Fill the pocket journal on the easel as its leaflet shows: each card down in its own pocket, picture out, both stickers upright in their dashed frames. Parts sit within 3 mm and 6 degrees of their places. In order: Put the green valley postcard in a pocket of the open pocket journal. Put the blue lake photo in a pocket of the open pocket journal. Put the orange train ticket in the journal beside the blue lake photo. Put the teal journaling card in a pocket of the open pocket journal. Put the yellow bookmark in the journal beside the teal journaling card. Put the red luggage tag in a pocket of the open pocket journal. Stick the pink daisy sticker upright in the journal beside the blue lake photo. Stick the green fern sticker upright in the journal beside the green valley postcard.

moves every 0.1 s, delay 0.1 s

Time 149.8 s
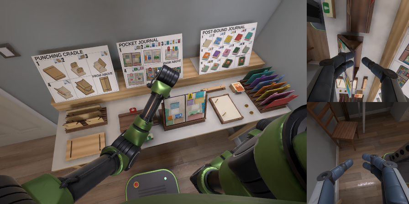C558 R646675265513571431401504485021t500480645i512518647m488518646e551655254 L508660362509600501476501597018t500518645i512483647m488483647e467641277

L452516502498500500500t500501500i500499500m500499500
L452516502498500500500t500501500i500499500m500499500
L452517501498500500500t500501500i500499500m500499500
L453519500t500501500i500499500m500499500
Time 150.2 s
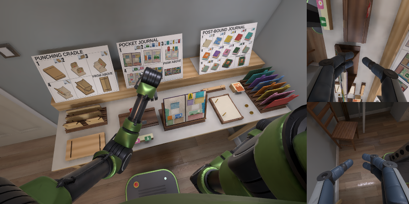C558 R646675265513571431401504485021t500480645i512518647m488518646e551655254 L492666363510600498476504597021t500519645i512482647m488482647e460644274

L454520499498500500500
L457524496
L459526495498500499500
L462528494
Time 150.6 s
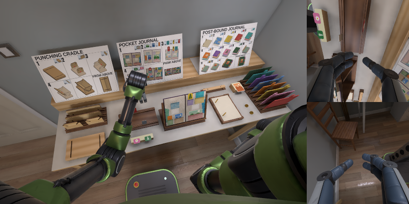C558 R646675265513571431401504485021t500480645i512518647m488518646e552655254 L480672363510599496476506597022t500520645i512481647m488481647e453647271

L465528494498500499500
L470528494
L476527495
L481524496499500500500
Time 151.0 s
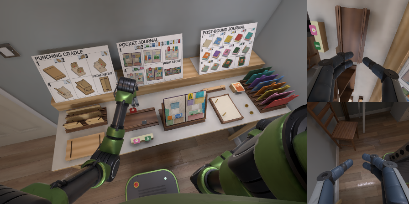C558 R646675265513571431401504485021t500480645i512518647m488518646e552655254 L469682362511599494477508597022t500520645i512481647m488481647e449649266

L486521497
L491519498
L495516498
L498510499
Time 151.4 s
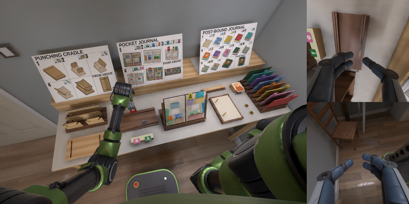C558 R646675265513571431401504485021t500480645i512518647m488518646e552655254 L465689361511599493477509597022t500520645i512481647m488481647e448650264

hold
L499501499
hold
hold
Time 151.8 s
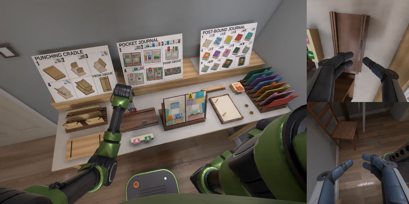C558 R646675265513571431401504485021t500480645i512518647m488518646e552655254 L465691361511599493477509597022t500520645i512481647m488481647e448650264

L499502499t500499500i500501500m500501500
L499506499t500498500i500502500m500502500
L500509499t500497499i500503499m500503499
L500512499t500497500i500503500m500503500
L500513499t500498500i500502500m500502500
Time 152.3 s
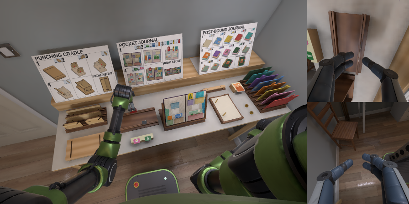C558 R646675265513571431401504485021t500480645i512518647m488518646e552655254 L465693361511599493477509597017t500517645i512484646m488484646e448650264

L499514499t500497499i500503499m500503499
L499512499t500499500i500501500m500501500
L499511500t500497499i500503499m500503499
Lt500501500i500499500m500500501
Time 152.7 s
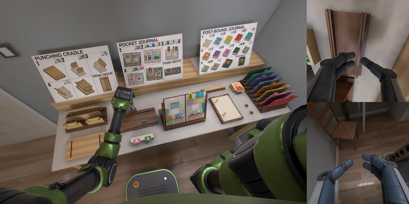C558 R646675265513571431401504485021t500480645i512518647m488518646e552655254 L465697361511599493477509597013t500515645i512486646m488485646e448650263

L499503499t500497499i500502499m500502499
Lt500501500i500499500m500499500
Lt500498500i500502500m500502500
Lt500498501i500502501m500503501
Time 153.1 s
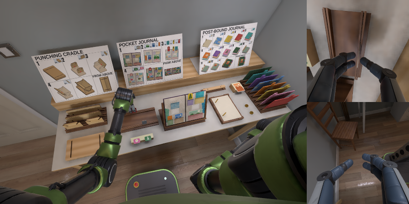C558 R646675265513571431401504485021t500480645i512518647m488518646e552655254 L465699361511599493477509597011t500514644i512486646m488487646e448651263

Li500503501
Lt500497501i500503501m500504500
Lt500496501i500504500m500505500
Lt500496500i500505500m500505500
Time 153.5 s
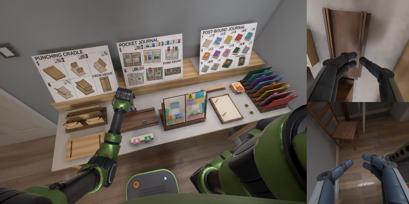C558 R646675265513571431401504485021t500480645i512518647m488518646e552655254 L465699361511599493477509597003t500511645i512490647m488491647e448651263

Lt500495500i500505500m500505500
Lt500499500i500501500m500501500
Lt500496498i500502498m500503498
Lt500495497i500503498m500504498
Lm500504498
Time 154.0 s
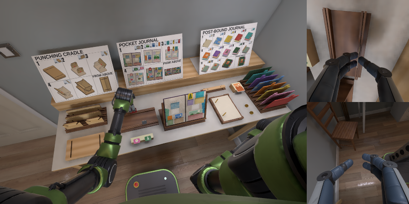C558 R646675265513571431401504485021t500480645i512518647m488518646e552655254 L465699361511599493477509597000t500508645i512493646m488493647e447651263

Lt500495498i500504499m500505498
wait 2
L500498499
L500497500
L500496500
L500496499
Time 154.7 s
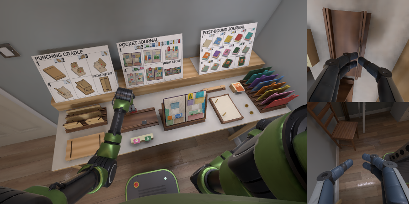C558 R646675265513571431401504485021t500480645i512518647m488518646e552655254 L465698361511599493477509597000t500508645i512493646m488493647e448650263

L499495499
L499494499
L499494499
L499494499
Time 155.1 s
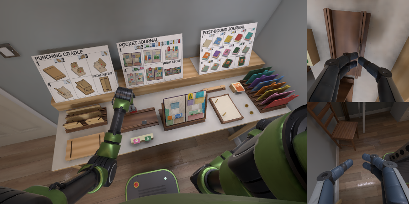C558 R646675265513571431401504485021t500480645i512518647m488518646e552655254 L465697361511599493477509597000t500508645i512493646m488493647e448650264

L499494499
L499493499
L499492499
L500492499
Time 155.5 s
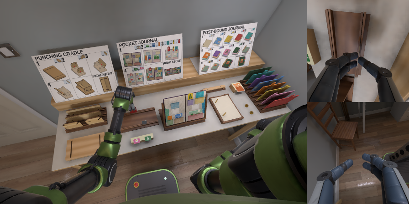C558 R646675265513571431401504485021t500480645i512518647m488518646e552655254 L465695361511599493477509597000t500508645i512493646m488493646e448650264

L500491498
L501490497
L501487496
L503485495
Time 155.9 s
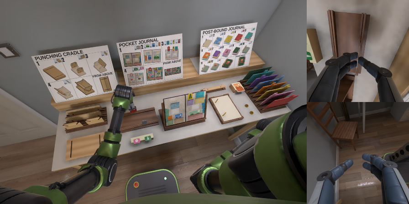C558 R646675265513571431401504485021t500480645i512518647m488518646e552655254 L465692361511599493477509597000t500508645i512493646m488494646e448650264

L506482494
L509479493
L514477492501500500500
L519474490
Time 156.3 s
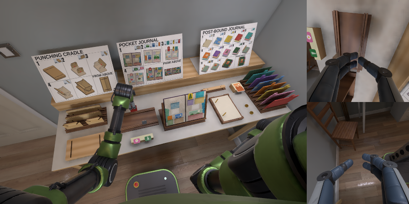C558 R646675265513571431401504485021t500480645i512518647m488518646e552655254 L467686360511599494477509597000t500508645i512493646m488494646e449650264

L522473489502500501500
L525472487
L527472486502500500500
L528472486502500500500
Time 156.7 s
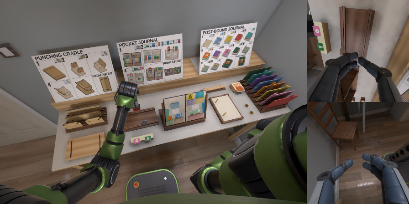C558 R646675265513571431401504485021t500480645i512518647m488518646e552655254 L476677356510599496476506597000t500508645i512493646m488494646e451650263

L529472486502500500500
L528472486
L529472486502500500500
L529471487
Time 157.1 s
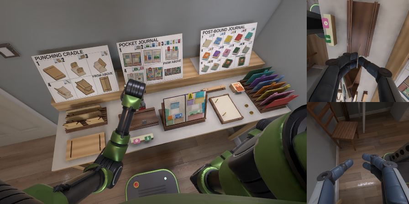C558 R646675265513571431401504485021t500480645i512518647m488518646e552655254 L484669352510600498476504597000t500508645i512493646m488494646e455650264

L530471488502500500500
L529472488
L529473488502500501500
L529473488
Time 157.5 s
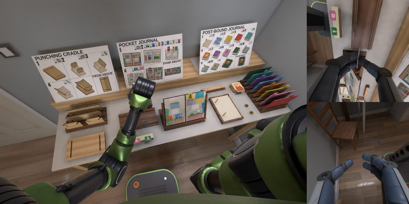C558 R646675265513571431401504485021t500480645i512518647m488518646e552655254 L494660348509600500476502597000t500508645i512493646m488494646e459648266

L531475489502500501500
L533477492502500500500
L534482495
L536485498502500500500
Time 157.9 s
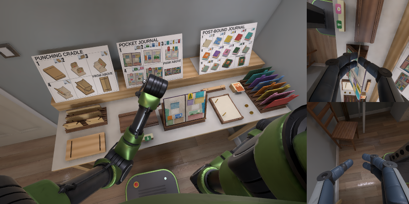C558 R646675265513571431401504485021t500480645i512518647m488518646e551655254 L504652346508600502476500597000t500508645i512493646m488494646e466646268

L536490501
L537493503502500500500
L537496506502500500500
L537498507
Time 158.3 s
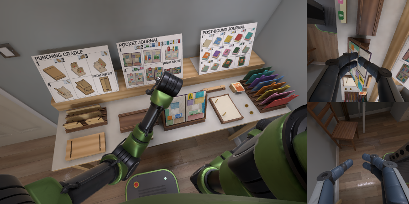C558 R646675265513571431401504485021t500480645i512518647m488518646e551655254 L516649346508600504476498597000t500508645i512493646m488494646e473642271

L534500508502500500500
L531503508502500500500
L524505508
L518506508
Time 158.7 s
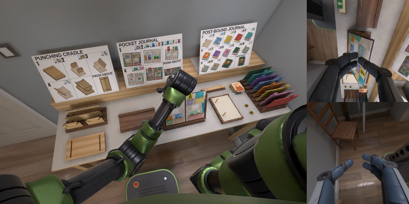C558 R646675265513571431401504485021t500480645i512518647m488518646e551655254 L528649349507600506476496597000t500508645i512493646m488494646e478638274

L510508508
L505508508
L501508508
L499508507
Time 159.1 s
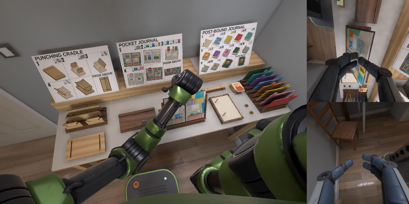C558 R646675265513571431401504485021t500480645i512518647m488518646e551655254 L531652353507600506476496597000t500508645i512493646m488494646e480637275

hold
L499503501501500500500
hold
hold
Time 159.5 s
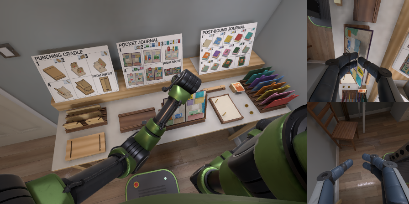C558 R646675265513571431401504485021t500480645i512518647m488518646e551655254 L531654354507600507476495597000t500508645i512493646m488494646e479637275

hold
L498499499
L498499500
L497499501
L497500502
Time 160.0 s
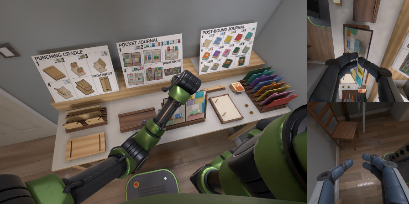C558 R646675265513571431401504485021t500480645i512518647m488518646e551655254 L531654354507599507476495597000t500508645i512493646m488494646e479637275

L497502502
L498503502
L498504502
L498504502
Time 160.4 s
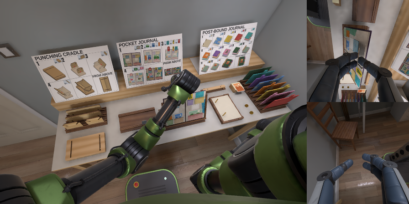C558 R646675265513571431401504485021t500480645i512518647m488518646e551655254 L531655355507599507476495597000t500508645i512493646m488494646e479637276

L497503503
L497502504
L497501505
L498501505
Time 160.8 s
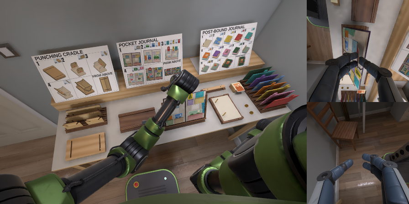C558 R646675265513571431401504485021t500480645i512518647m488518646e551655254 L530656357507599507476495597000t500508645i512493646m488494646e479637276

L498501505
L498501504
L498501503
hold
